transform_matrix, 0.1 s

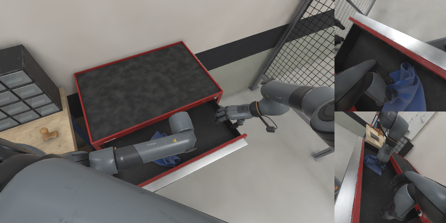R 560 -99 969, -3 17 -98, -16 97 18, 52, tips 17 12 124, 27 80 125, 6 81 124, -16 82 121. L 399 107 920, -19 56 -81, -46 68 58, 4, tips 18 -27 123, 24 -48 124, 6 -47 125, -13 -47 121. Camera 115 24 1673, 50 18 -84, 34 -94 0
right matrix: -0.987 -0.158 -0.032 0.560 -0.161 0.971 0.175 -0.099 0.004 0.178 -0.984 0.969; gripper: 0.052; thumb: 0.017 0.012 0.124; index: 0.027 0.080 0.125; middle: 0.006 0.081 0.124; ring: -0.016 0.082 0.121
left matrix: -0.869 -0.457 -0.191 0.399 -0.479 0.676 0.560 0.107 -0.127 0.578 -0.806 0.920; gripper: 0.004; thumb: 0.018 -0.027 0.123; index: 0.024 -0.048 0.124; middle: 0.006 -0.047 0.125; ring: -0.013 -0.047 0.121

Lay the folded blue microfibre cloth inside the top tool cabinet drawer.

right matrix: -0.987 -0.158 -0.033 0.560 -0.161 0.971 0.175 -0.099 0.004 0.178 -0.984 0.969; ring: -0.016 0.081 0.121
left matrix: -0.848 -0.479 -0.224 0.411 -0.516 0.653 0.555 0.106 -0.120 0.586 -0.801 0.918; gripper: 0.000; thumb: 0.019 -0.049 0.117; index: 0.023 -0.036 0.119; middle: 0.006 -0.041 0.121; ring: -0.013 -0.048 0.121
